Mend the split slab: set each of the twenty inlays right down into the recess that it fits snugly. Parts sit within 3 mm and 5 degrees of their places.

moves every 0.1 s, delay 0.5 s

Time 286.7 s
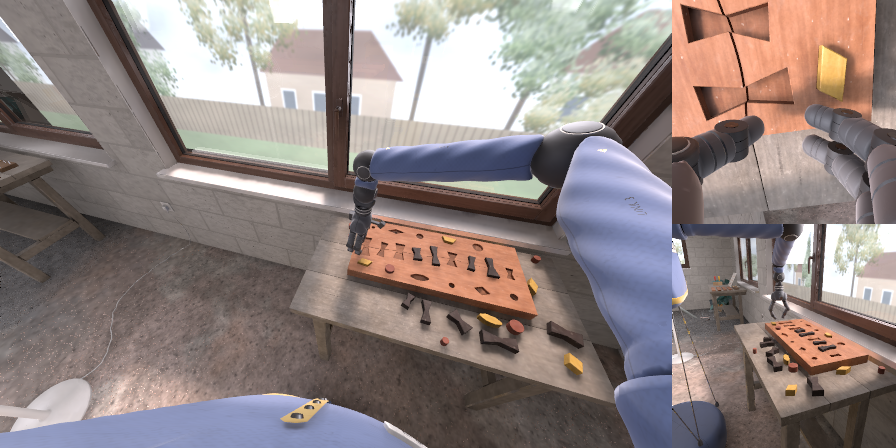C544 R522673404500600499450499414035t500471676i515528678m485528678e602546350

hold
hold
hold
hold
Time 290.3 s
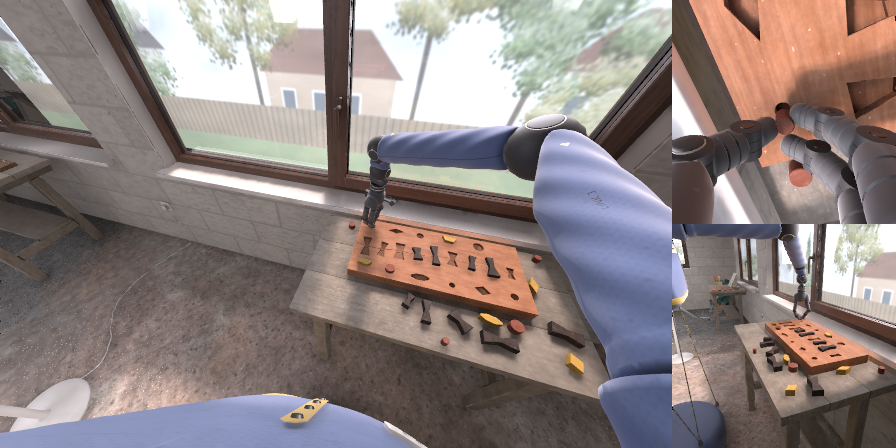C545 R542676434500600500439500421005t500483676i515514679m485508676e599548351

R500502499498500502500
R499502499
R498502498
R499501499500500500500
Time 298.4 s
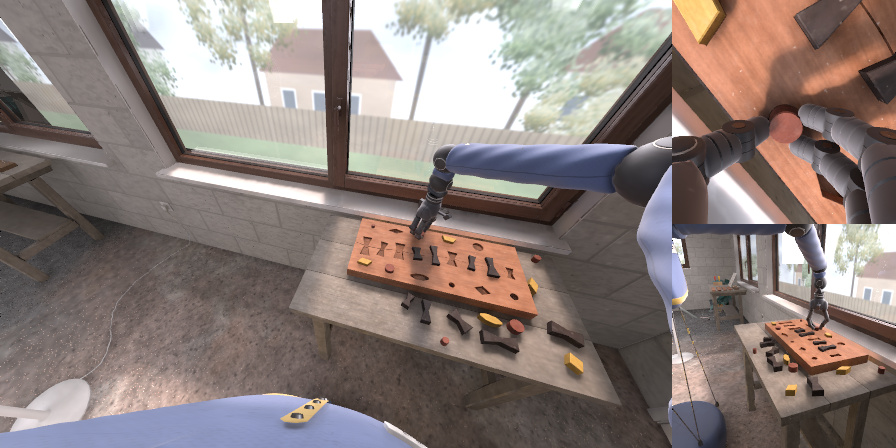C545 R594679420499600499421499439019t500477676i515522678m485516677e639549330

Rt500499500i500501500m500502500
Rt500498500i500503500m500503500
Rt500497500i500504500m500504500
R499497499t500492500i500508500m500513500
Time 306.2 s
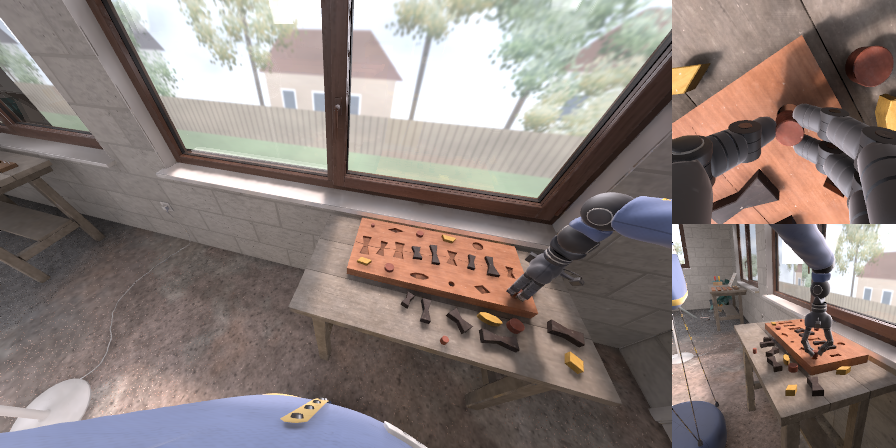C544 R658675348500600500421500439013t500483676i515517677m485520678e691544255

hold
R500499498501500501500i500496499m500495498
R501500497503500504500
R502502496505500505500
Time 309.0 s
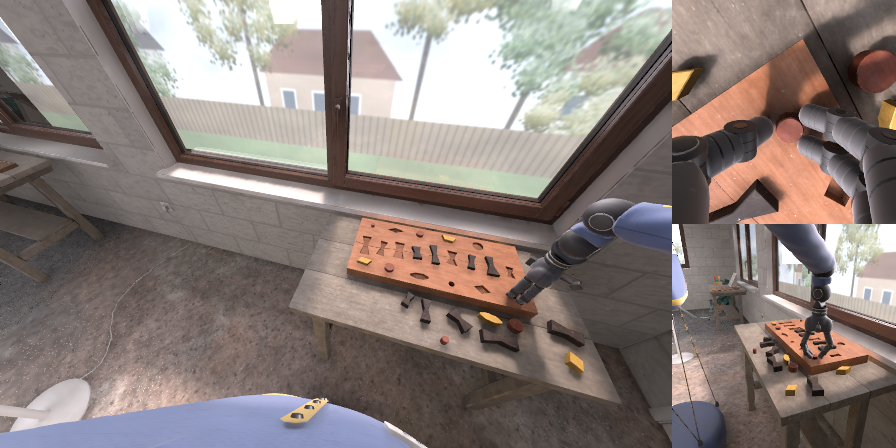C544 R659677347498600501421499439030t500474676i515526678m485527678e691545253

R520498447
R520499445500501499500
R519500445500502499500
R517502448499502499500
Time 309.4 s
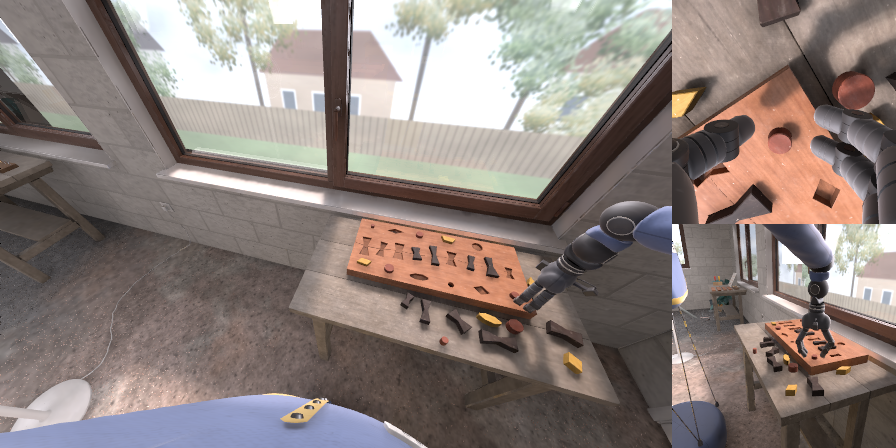C544 R664675336498600501420499440051t500462676i515536678m485536678e694545240

R513507456
R509511465499501499500
R505510477
R503506488
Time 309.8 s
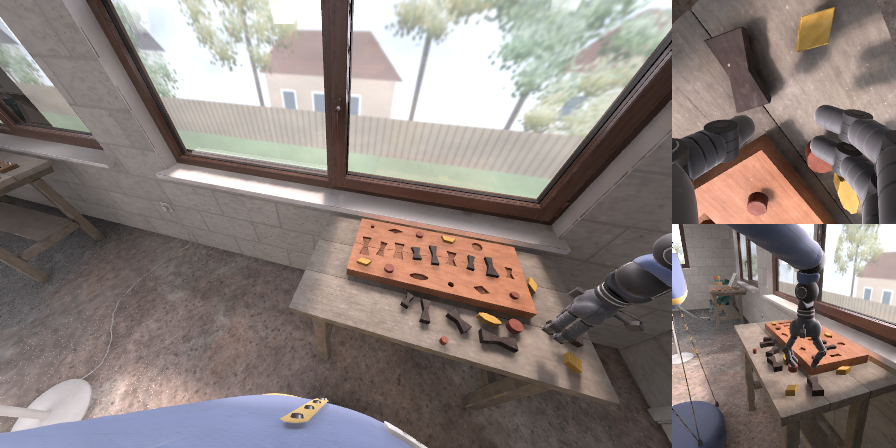C544 R672675315499600501419500441051t500462676i515536678m485536678e696548221

hold
R499499499
hold
hold
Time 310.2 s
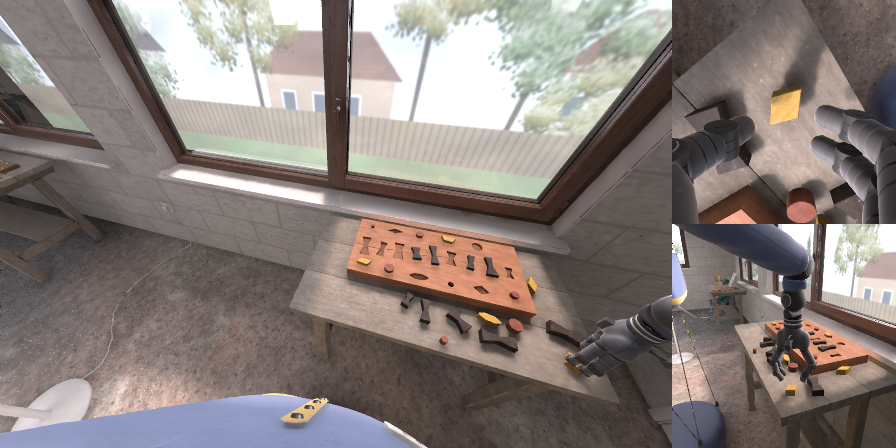C544 R677679297500600500418500443051t500462676i515536678m485536678e695553199

R500504502500501500500t500503500i500497500m500496500
R502511503t500504500i500496500
R501514502m500495500
R500514500t500504500i500496500m500496500
R500510500t500504500i500496500m500496500
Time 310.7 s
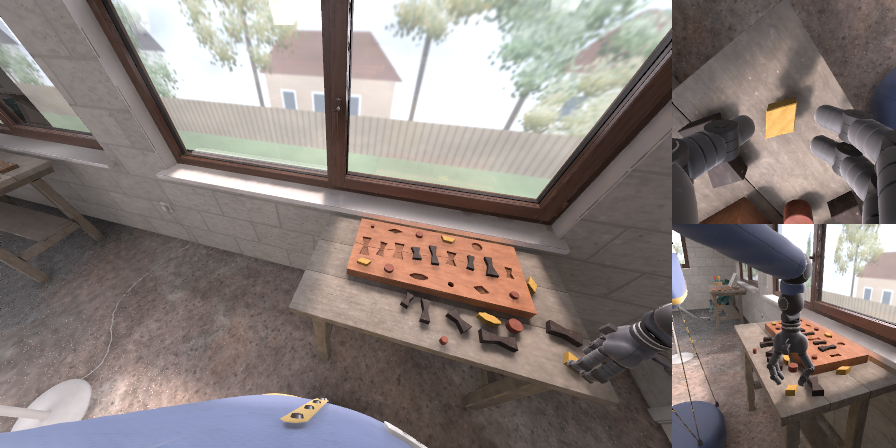C544 R678680296500600500418500443051t500462676i515536678m485536678e695553198

R499505499i500496500m500496500
R498501499t500504500i500496500m500496500
Rt500504501i500496501m500496501
R499499500i500496501m500496501
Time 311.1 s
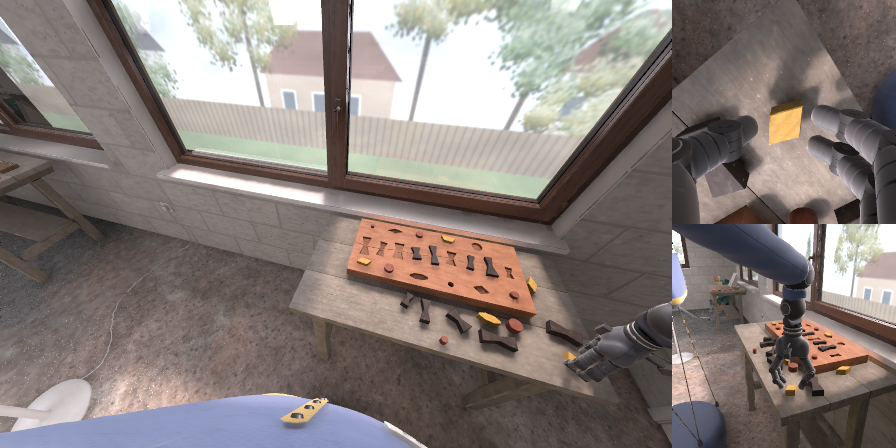C544 R679686297500600500417500444044t500466676i515533678m485532678e695553201

Rt500504500i500496500m500495500
Rt500505500i500494500m500494500
R499497499t500501500i500494500m500498500
R499496499t500503499i500498499m500497499
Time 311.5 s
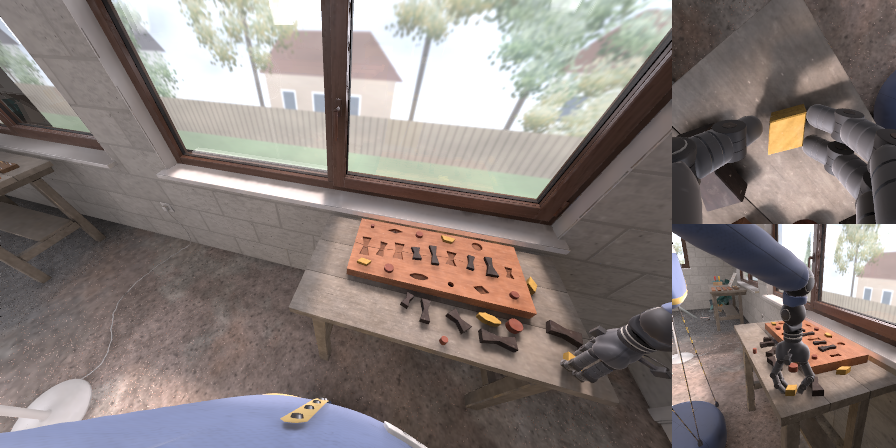C544 R679688297500600500417500444036t500470676i515529678m485528678e695554202

R499494499t500509497i500494498m500493497
R499486500t500515494i500491496m500489496
R498478502500499500500t500516494i500490496m500489496
R492471509500495500500i500489496m500488496
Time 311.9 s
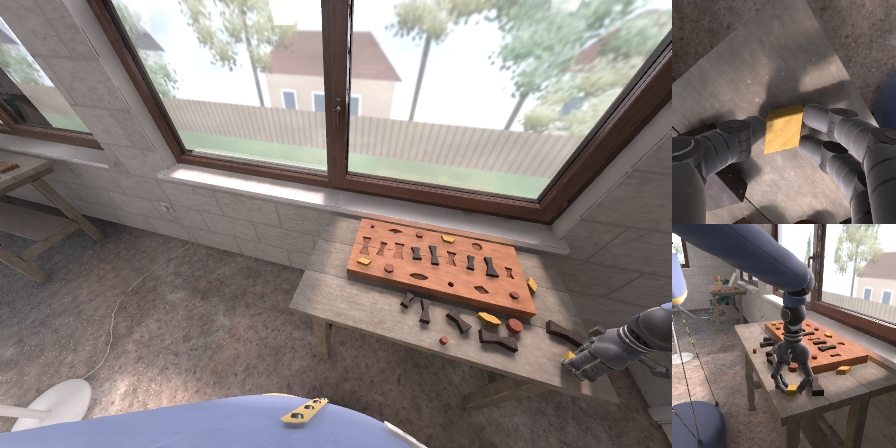C544 R679689297500600500417500444028t500473677i515524679m485523679e695554202

R483469518500489500500
R472479532500482500500t500512496i500488496m500492497
R463492542499477500500m500494498e503492554
R459497548499474500500t500510497i500489497m500495499e501490566
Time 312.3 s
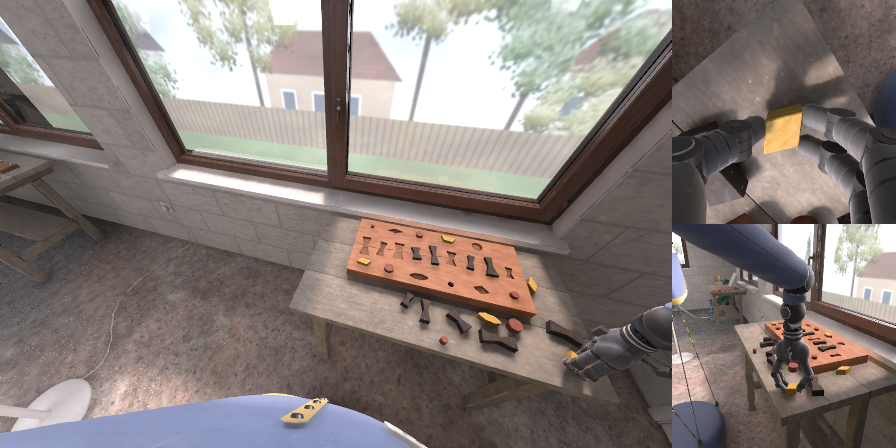C544 R679686297500600500417500444026t500474676i515523678m485522678e695554201

R459497550500472500500t500508497i500491497m500497499
R458498549500472500500t500510497i500489497m500495499
R458500548500473500500t500511496i500488496m500494498e491495565
R457501547501473500500t500512496m500493498e488495562
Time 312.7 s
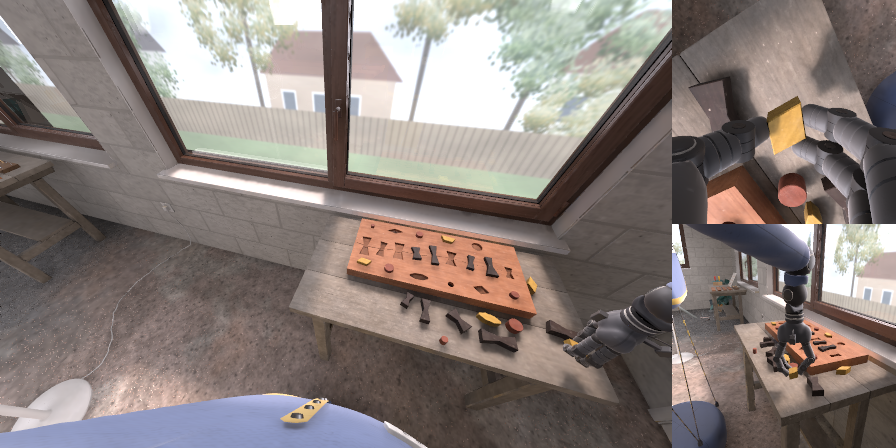C544 R672675306500600501428501431021t500477675i515523678m485518677e696552207

R457500545501474501500e486497557
R463499539500477501500
R471500532501482500500
R482501520501489500500
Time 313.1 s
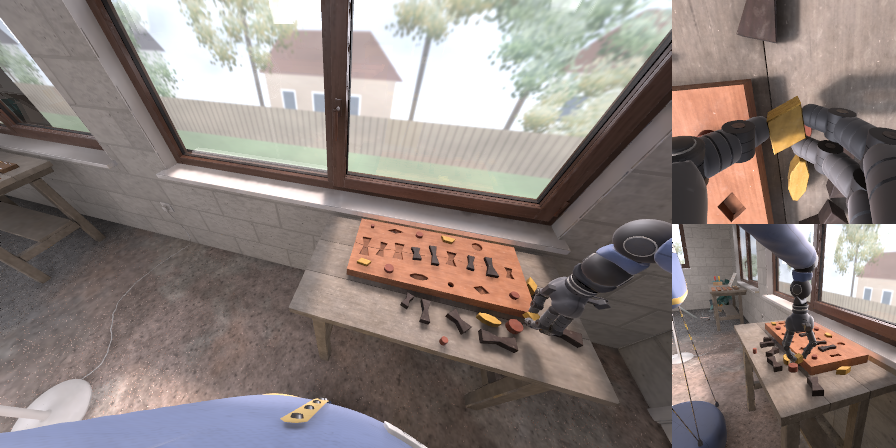C544 R652675330500600499467499406021t500477675i515523678m485518677e694547244

R492500510501494500500
R497499503t500509497i500489497m500496499
Rt500507498i500491497m500497499
hold
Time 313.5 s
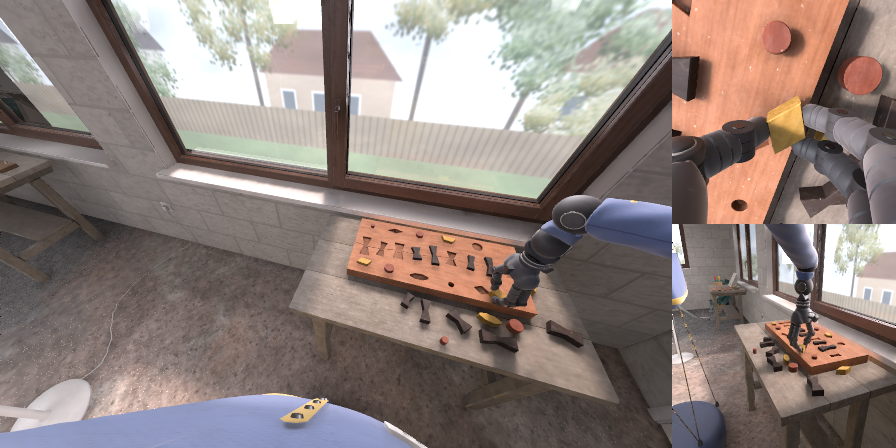C544 R635675348500600499504499400021t500477675i515523678m485518677e687546267

hold
R499499500500504501500
R498500501499510502500
R498501501499514503500
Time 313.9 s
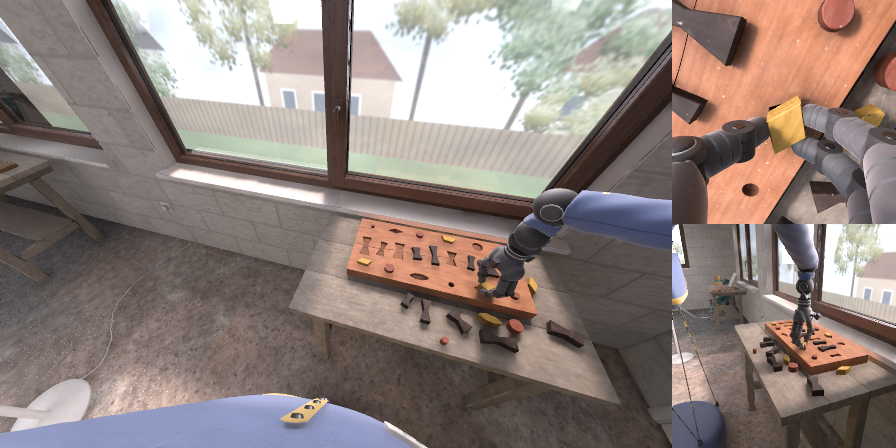C544 R632676352500600500512500401021t500477675i515523678m485518677e686546270

R498502502499516503500t500509497i500490497
R499502501499513503500t500510497i500489497m500496499
R499501500t500512496i500488496m500494498
R499501499500501501500t500510497i500489497m500496499
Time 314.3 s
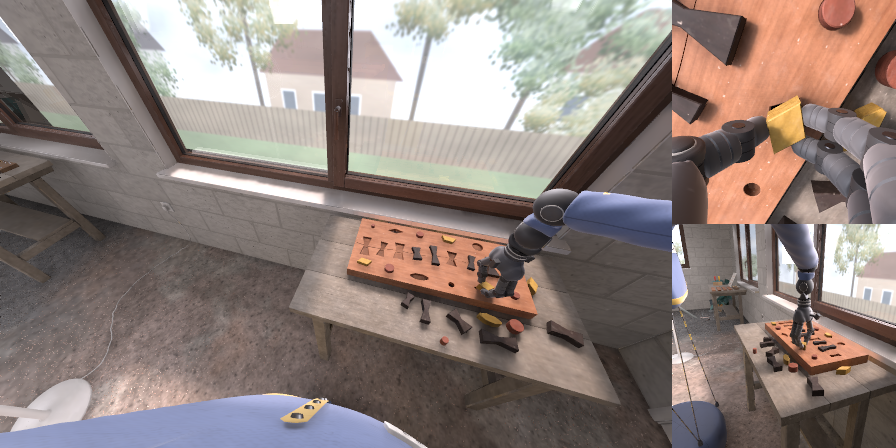C544 R632676353499600500507500400021t500477676i515523678m485518677e686547270

Rt500507498i500490497m500497499
R500500499
R501501499499500498500
R500501499498500496500t500508497
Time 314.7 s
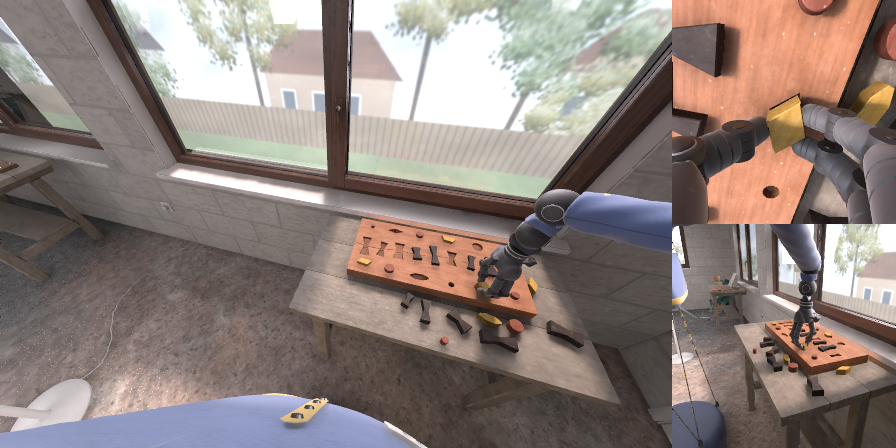C544 R632678354494600499488498401021t500477676i515523678m485518677e686549269

R498501500498500495500t500510496i500488496m500495498
R497500500498500496500t500508497i500490497m500497499
R497499500
R498499500
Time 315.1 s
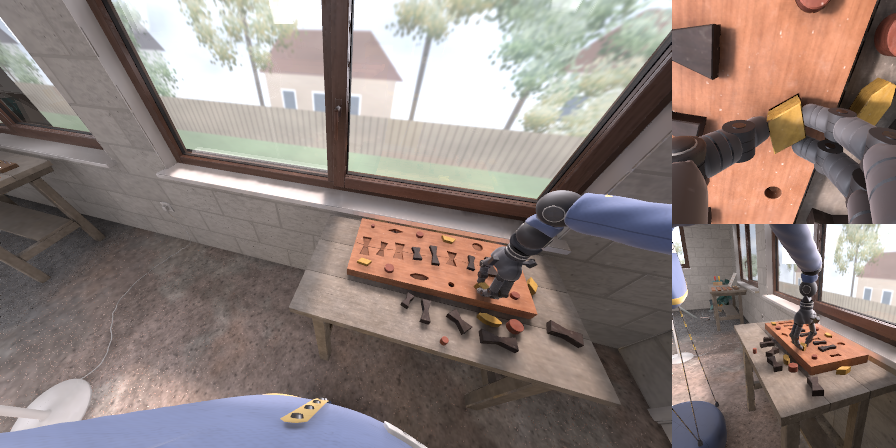C544 R632678354494600499487498401021t500477676i515523678m485519678e686549270

hold
hold
Rt500504499i500495499m500499500
R499500500t500499500i500499500m500499500
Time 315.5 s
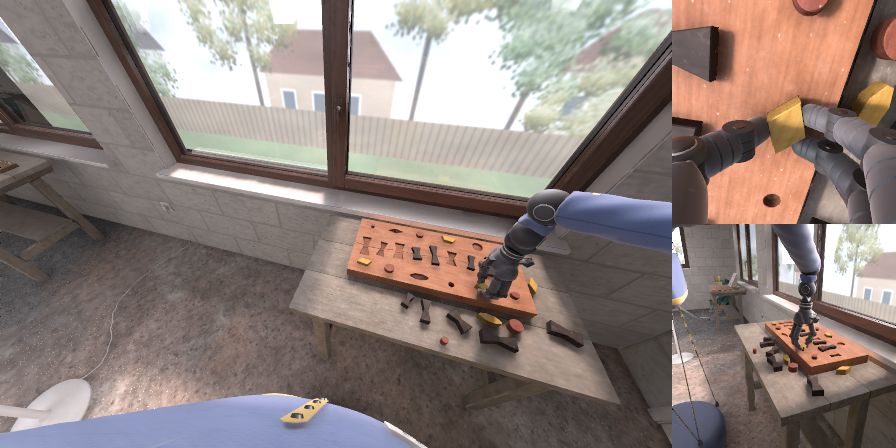C544 R632679353499600496487496401021t500477676i515523678m485518677e684549274

Rt500498500i500501500m500501500
R499499499t500497500i500502500m500503500
Rt500496500i500503499m500504499
R499498499t500491501i500507500m500511500
R499492498t500490501i500506500
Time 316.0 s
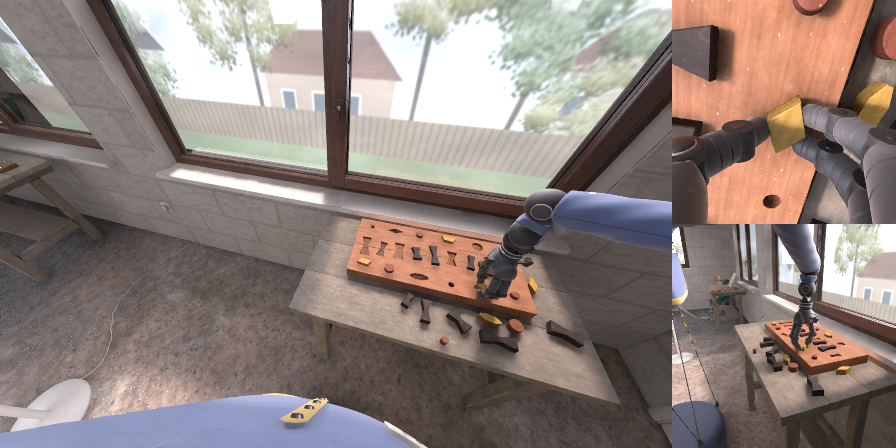C544 R632679353500600495487495401022t500477676i515524678m485519678e684549274

R499486493500501500500t500490501i500503500
R498483480501502500500t500498500i500501500
R498485467501504500500
R498490456501505500500m500501500
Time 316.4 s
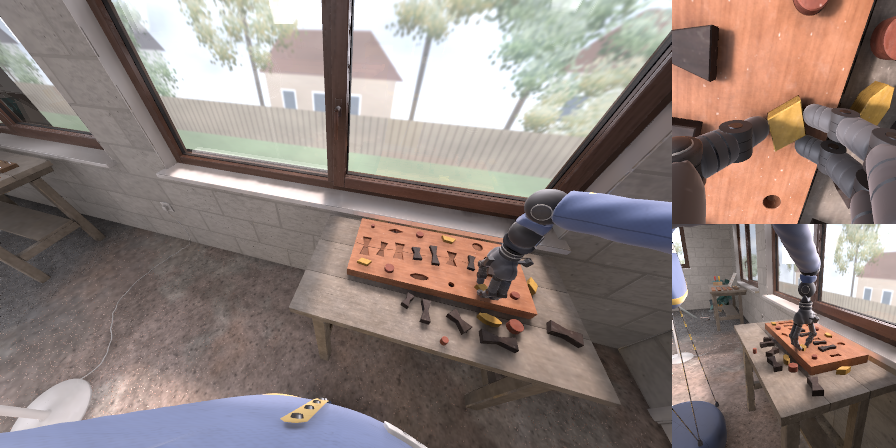C544 R632679353500600496487496401031t500473676i515528678m485524677e684549274

R496496450501506500500
R496501449501506500500e512503457
R496505450501506500500e510504458
R495510456501505500500e508509464
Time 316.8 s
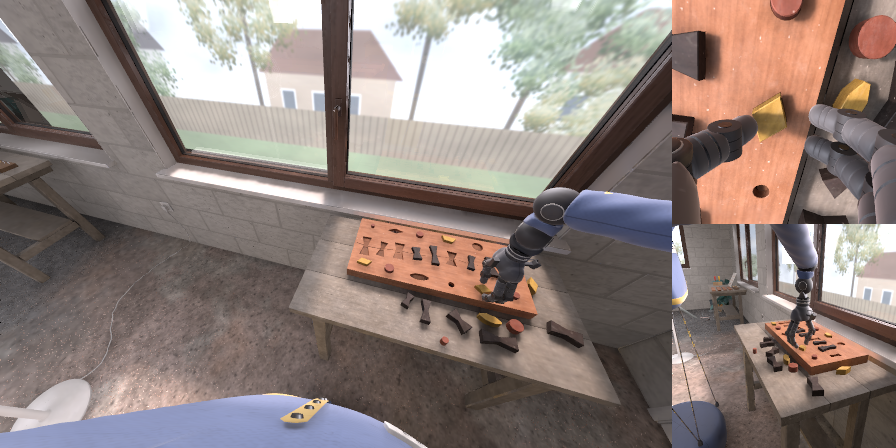C544 R632674345500600497484497401043t500466676i515531678m485531678e688547265

R496514465500504500500e505511472
R497513477500503500500e503506483
R498508488e503504489
R499502495e501502494
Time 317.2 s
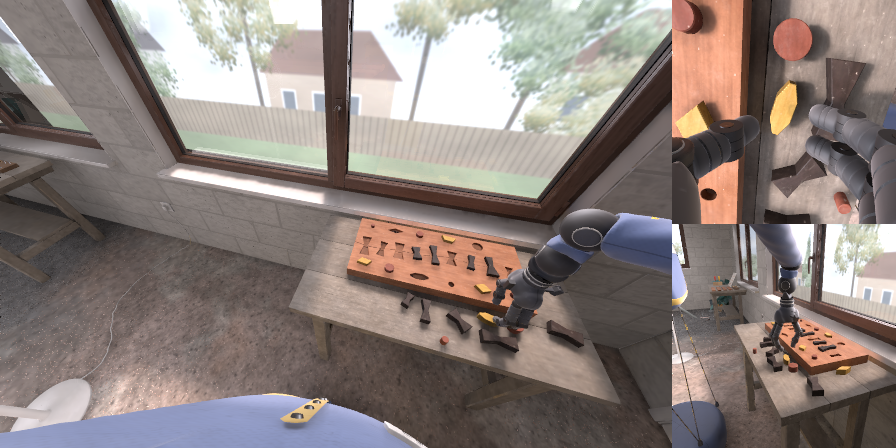C544 R630673324500600500475500403042t500466676i515531678m485531678e693548247

Re502503495
hold
hold
R500505499t500504500i500496500m500496500
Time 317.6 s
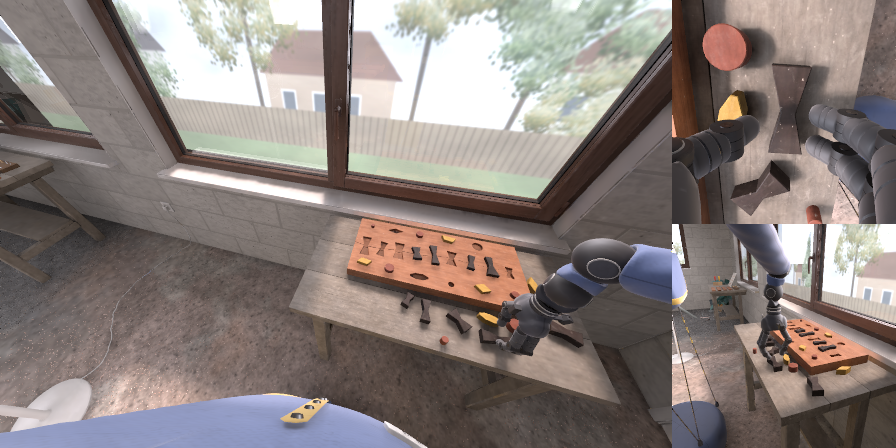C544 R629679313500600500471500404042t500466676i515531678m485532678e694551240

R500512498i500495500
R500515497t500504500i500495500m500496500
R500513498t500504500i500495500m500496500
R499509498t500504500i500495500m500496500
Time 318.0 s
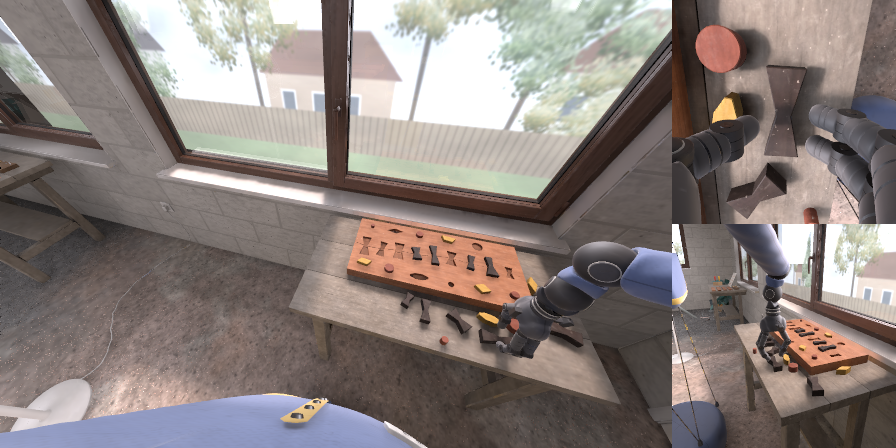C544 R629680313500600500471500404042t500466676i515531678m485532678e695552238

R499505499t500504500i500495500m500496500
R499502499t500504500i500495500m500496500
Rt500504500i500495500m500496500
Rt500504500i500495500m500496500
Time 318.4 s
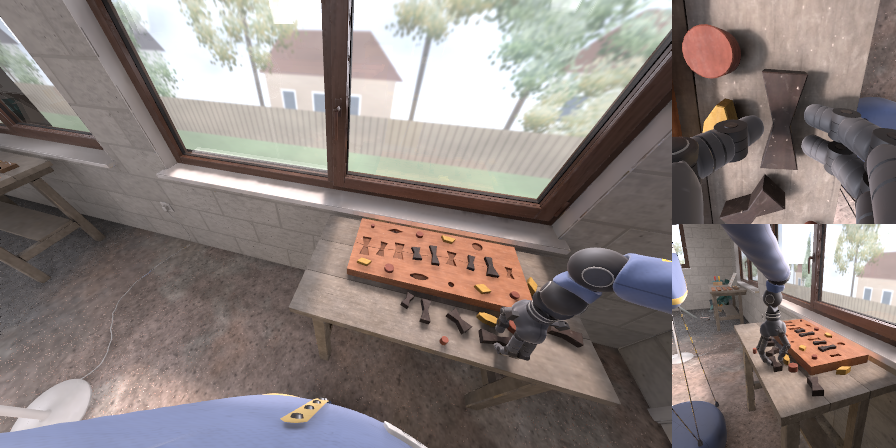C544 R630686312500600500471500404034t500471676i515527678m485528678e695554239

R498499499t500504500i500495500m500496500
Rt500499500i500499500m500496500
Rm500496500
Rt500503499i500497499m500499500
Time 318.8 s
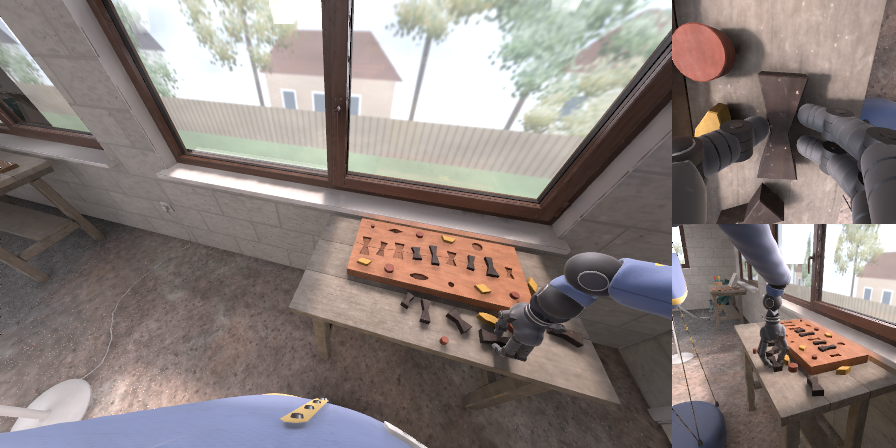C544 R630688312500600500471500404022t500476676i515520678m485522678e695555239

Rt500510497i500493497m500496498
R499498500t500513496i500491497m500495498
R499495500t500511496
R497487501i500491497m500494498
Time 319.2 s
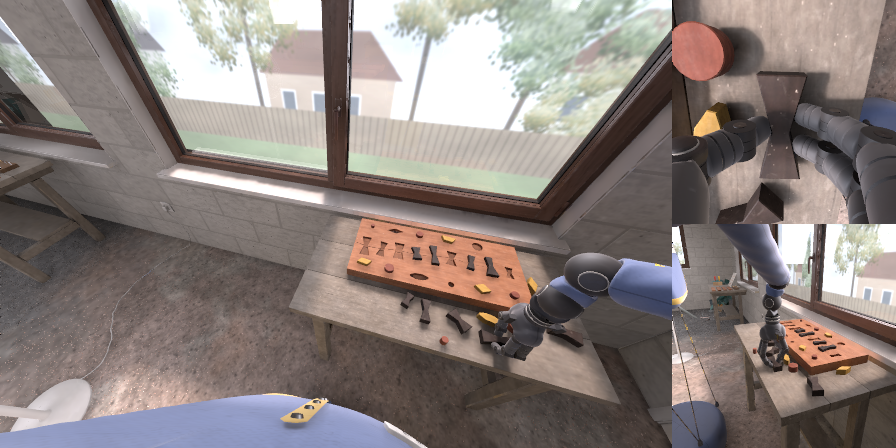C544 R630688312500600500471500404019t500476677i515518678m485518678e695555239

R494478504500502500500m500493498
R485466511500506500500i500490497e499485513
R475460520500510500500t500511496i500489496m500492497
R464470533499515499500t500512496i500488496m500491497
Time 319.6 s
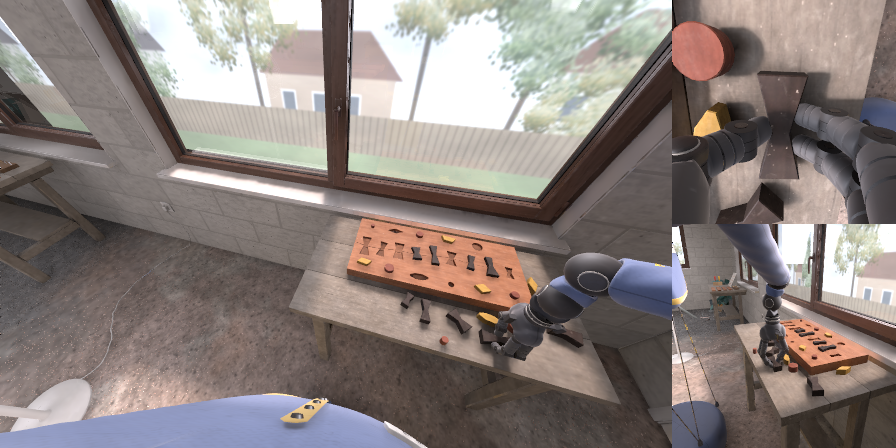C544 R630688312500600500471500404016t500479676i515517678m485518678e694555239

R455484543499519499500t500513495m500491496
R450493547499521500500e477497572
R450496546500521500500e473497569
R452496545500520500500e471500563
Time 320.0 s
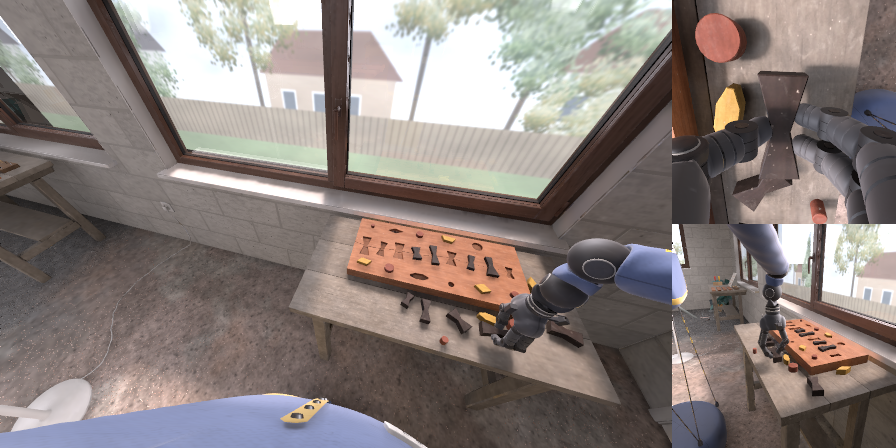C544 R625677316499600501465501406015t500479676i515517678m485518678e694551241

R453495545500520500500e469504558
R453497544501521500500e467504554
R452498544501521500500e466504551
R451499545501521500500e462506550
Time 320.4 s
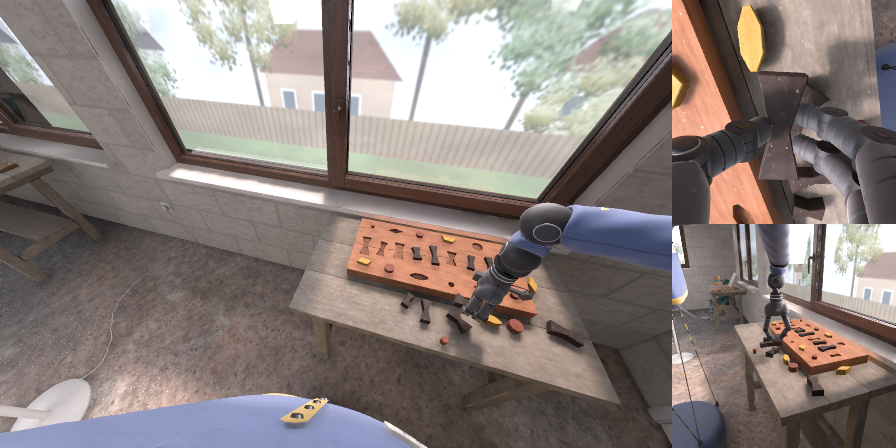C544 R606671334500600500439500421015t500480676i515517678m485517677e687548268

R451499545501520500500e460507547
R452498544501520500500e460507544
R454500542501520500500
R454499543501520500500e453490540
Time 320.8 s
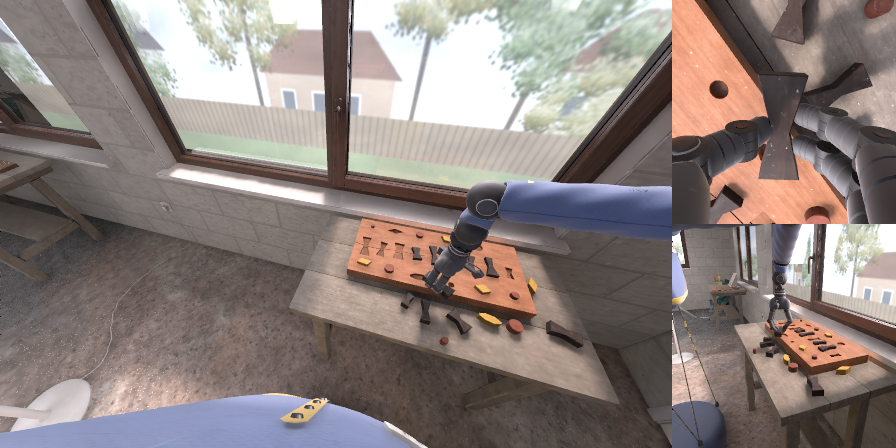C544 R583670356500600499415500447015t500480676i515517678m485517677e668548303

R453500542501520500500e449489539
R453499544501520500500e450487535
R456500543501520500500e450494531
R462503538501518500500e458507524
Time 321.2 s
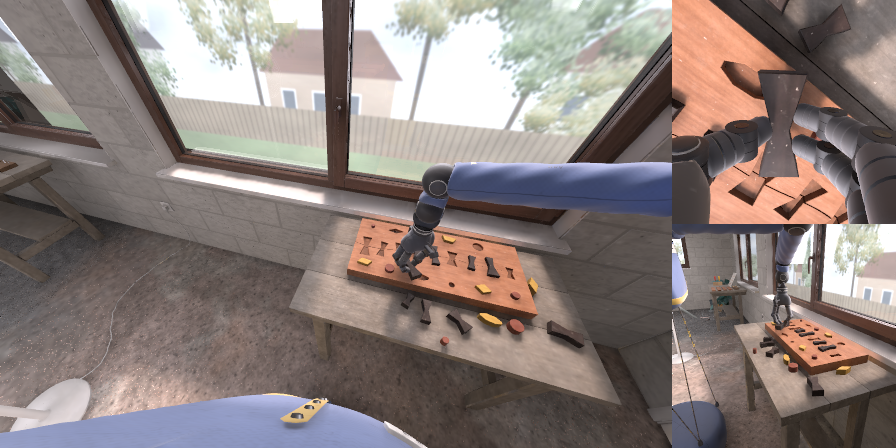C544 R563670376500600499403500476015t500480676i515516678m485518677e649551323

R468511528501514500500e466515519
R480511518501509500500
R489506510502505500500
hold
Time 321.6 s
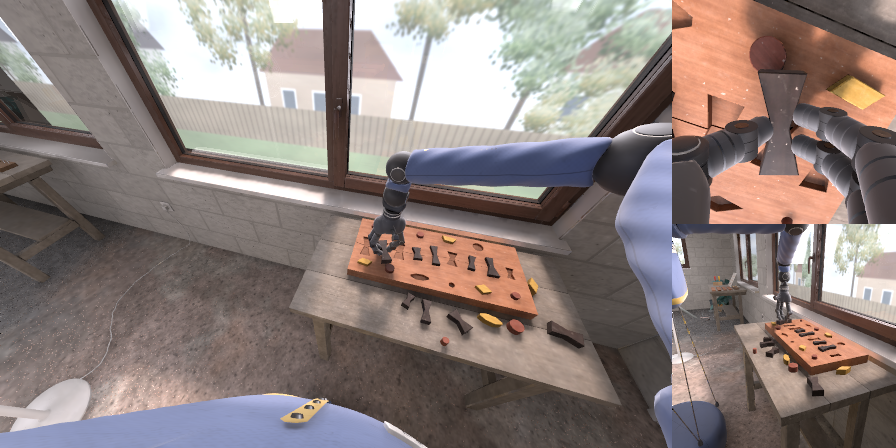C544 R543671396500600499400501507015t500479676i515516678m485518677e625545339

Rt500512496i500490496m500493498
Rt500509497i500492497m500495499
hold
Rm500494498
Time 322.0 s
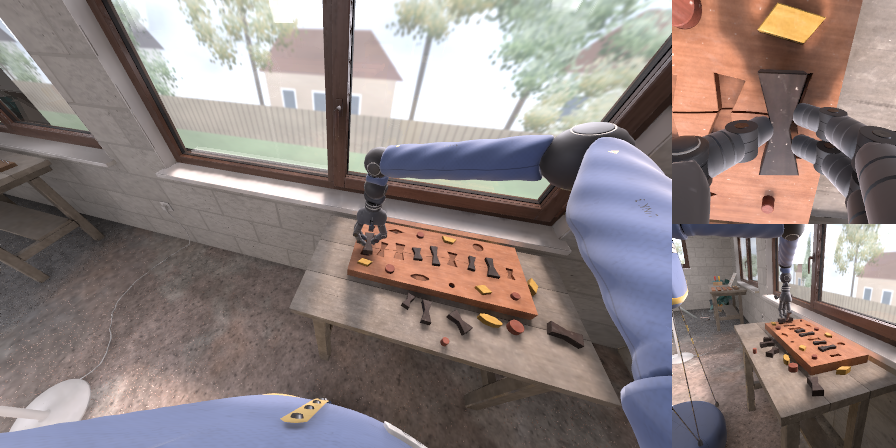C545 R533676405500600499403501523015t500479676i515516678m485518677e614550345

hold
R499500500501500500500
R498502501502502501500
R497503502504503501500
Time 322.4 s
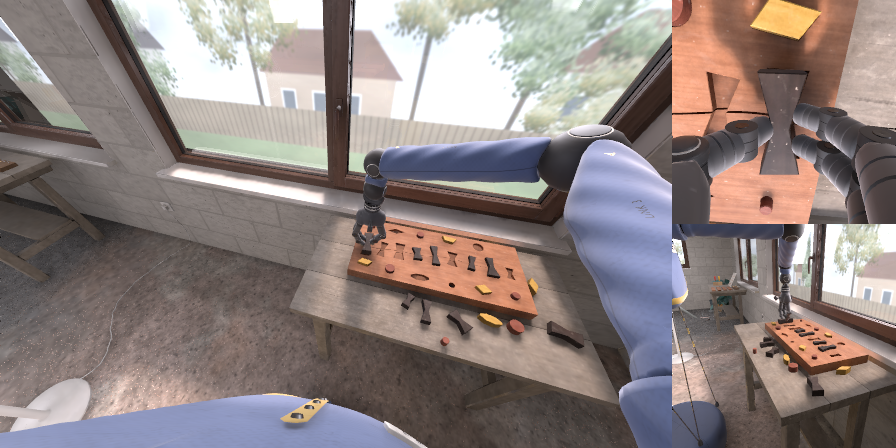C544 R533676405500600500403500523015t500479676i515516678m485518678e614550345

R498502502504502501500
R498501501503501500500
R499503500t500510496i500491496m500493497
R499503499t500512496i500490496m500491497
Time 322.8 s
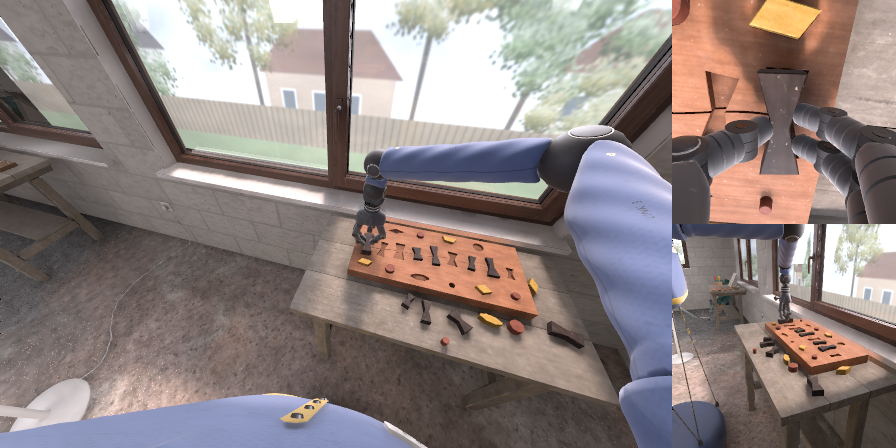C544 R533676405500600501403500524015t500479676i515516678m485518678e614551345

R499503499t500513495i500489496
R499502497m500491497
R499501496499500500500
R499501498497500501500
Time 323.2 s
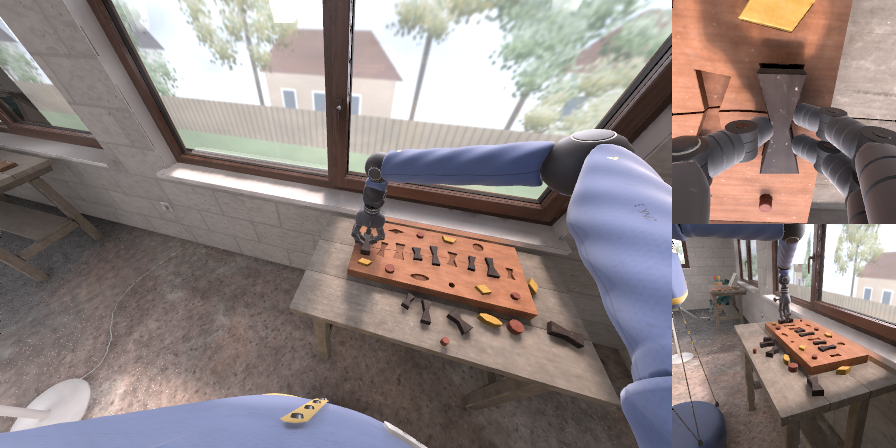C544 R533677406499600506404498526015t500479676i515516678m485518677e616552344

R500502500497500501500
R500502501498500500500
R500502501
hold
hold
